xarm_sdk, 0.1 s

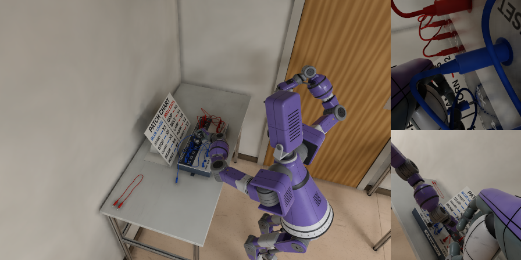R 286 -380 418, 17 21 -96, 58 77 27, 10, tips 18 29 107, 17 65 108, 7 44 74, -10 40 66. L 694 -82 90, 72 56 -41, -61 79 0, 1, tips 17 -35 106, 18 -56 108, 7 -45 64, -11 -43 57. Base. Camera -112 956 1466, 43 -57 -70, -80 -60 -1
right.set_servo_cartesian([285.8, -379.6, 417.9, 164.4, 0.3, 142.7])
right.set_gripper_position(91)
right.move_thumb(17.6, 29.1, 106.6)
right.move_index(17.4, 65.3, 107.7)
right.move_middle(6.5, 43.6, 73.9)
right.move_ring(-10.2, 40.4, 66.2)
left.set_servo_cartesian([694.2, -81.7, 89.8, -179.7, 65.6, -141.9])
left.set_gripper_position(8)
left.move_thumb(16.7, -34.6, 106.5)
left.move_index(18.5, -56.3, 108.3)
left.move_middle(6.8, -44.7, 63.7)
left.move_ring(-10.7, -43.2, 56.7)
base.move(0.0, 0.0, 0.0)

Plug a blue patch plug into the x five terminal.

right.set_servo_cartesian([286.1, -379.7, 417.8, 164.4, 0.3, 142.7])
right.set_gripper_position(94)
right.move_thumb(16.8, 28.8, 106.5)
right.move_index(17.3, 64.7, 107.7)
right.move_middle(5.7, 43.2, 73.7)
right.move_ring(-10.4, 40.3, 65.5)
left.set_servo_cartesian([694.7, -81.0, 90.1, -179.9, 65.5, -142.1])
left.set_gripper_position(4)
left.move_thumb(18.8, -43.1, 102.5)
left.move_index(20.5, -47.8, 103.3)
left.move_middle(6.8, -44.7, 62.7)
left.move_ring(-10.7, -43.2, 55.7)
base.move(0.1, -0.1, 0.0)
